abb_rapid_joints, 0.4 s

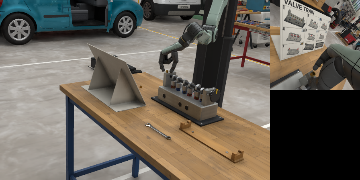R joints 12 36 71 -38 -103 79, 671 -251 1045, 0 0 -100, -19 -98 0, 13, tips 19 34 148, 20 79 150, 8 52 85, -13 48 77. Torso joints 801. Base. Camera 2387 -59 1549, -92 -20 -35, -23 97 7
MoveAbsJ [12.1,36.2,71.0,-37.9,-102.9,78.6], vmax, fine, tool0;
g_MoveTo 12.8;
Set_thumb [19.2,33.8,148.5];
Set_index [20.5,79.3,149.8];
Set_middle [8.4,52.1,85.4];
Set_ring [-13.4,48.2,76.9];
Set_torso [801.1];
Set_base [0.0,0.0,0.0];

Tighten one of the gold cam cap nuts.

MoveAbsJ [12.9,32.7,77.3,-36.1,-98.4,67.9], vmax, fine, tool0;
g_MoveTo 12.3;
Set_thumb [19.5,34.2,148.5];
Set_index [19.9,79.0,149.6];
Set_middle [7.4,52.4,89.3];
Set_ring [-13.4,48.2,79.3];
Set_base [-0.1,0.0,0.0];
